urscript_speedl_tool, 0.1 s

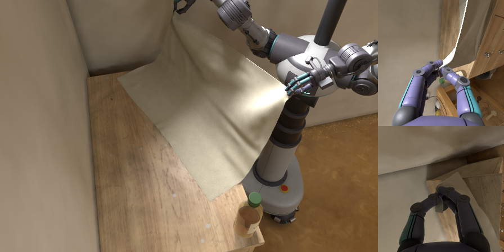R -45 689 1104, -65 76 0, 76 65 0, 0, tips 0 -3 96, 8 1 96, -8 1 98. L 273 614 606, -86 47 -21, 46 88 11, 0, tips 0 2 96, 8 -2 97, -8 0 98. Camera 1790, 0 78 62, 100 0 0

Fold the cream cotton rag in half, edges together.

speedl(in_tool([-0.063, -0.089, 0.136, -0.08, -0.02, -0.03]), a=5) # right
rq_move(255) # right
set_thumb([0.000, 0.000, 0.000]) # right
set_index([0.000, 0.000, 0.000]) # right
set_middle([0.000, 0.000, 0.000]) # right
speedl(in_tool([-0.069, 0.101, 0.171, 0.03, -0.13, -0.08]), a=5) # left
rq_move(254) # left
set_thumb([0.000, 0.000, 0.000]) # left
set_index([0.000, 0.000, 0.000]) # left
set_middle([0.000, 0.000, 0.000]) # left
